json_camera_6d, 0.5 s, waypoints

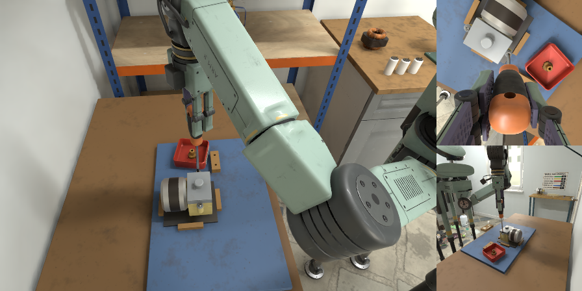R -46 -53 577, 0 69 73, -60 -58 55, 31. Camera 632, 0 -69 -73
{"arm": {"position": [-0.046, -0.053, 0.577], "rotation": [-0.798, 0.435, -0.418, -0.603, -0.581, 0.547], "gripper": 0.031}}

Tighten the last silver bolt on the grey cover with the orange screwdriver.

{"arm": {"position": [-0.044, -0.047, 0.574], "rotation": [-0.946, -0.233, 0.227, 0.325, -0.689, 0.648], "gripper": 0.020}}
